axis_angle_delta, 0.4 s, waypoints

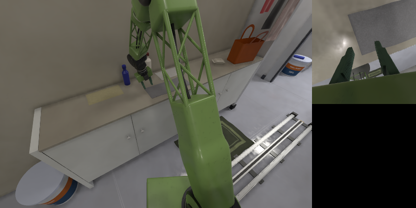R 768 209 73, 11 -23 -97, 44 -86 26, 50. Base. Camera 21 190 647, 70 -4 -72, -5 -100 0

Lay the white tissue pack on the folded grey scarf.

position: -0.1 0.0 0.0
base: 0.1 -0.4 0.0
